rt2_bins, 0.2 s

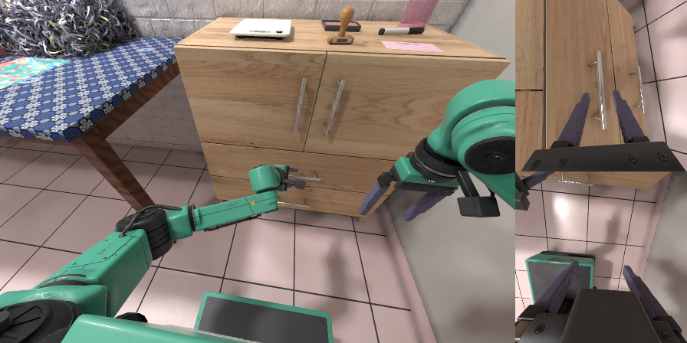R 367 -229 282, 0 0 -100, 0 -100 0, 80. L 594 -57 102, 63 -45 -63, -71 0 -71, 41. Camera 130 11 628, 66 10 -74, 15 -99 0

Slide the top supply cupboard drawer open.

0 128 128 128 128 128 128 0 137 123 120 128 128 128 124
